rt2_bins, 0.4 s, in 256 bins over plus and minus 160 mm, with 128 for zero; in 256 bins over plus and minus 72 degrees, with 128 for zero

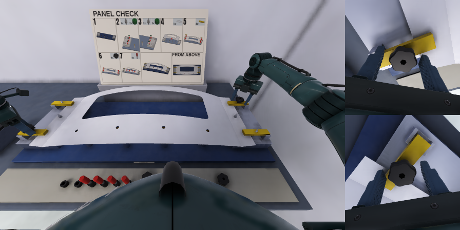R 612 -369 98, 1 -1 -100, -65 -76 0, 58. L 413 620 99, 0 -1 -100, -58 -81 1, 58. Base. Head 0 46. Camera 110 0 494, 70 0 -72, 0 -100 0

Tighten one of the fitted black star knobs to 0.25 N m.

0 128 128 128 128 128 131 227 128 128 128 128 128 130 219 128 128 128 128 128
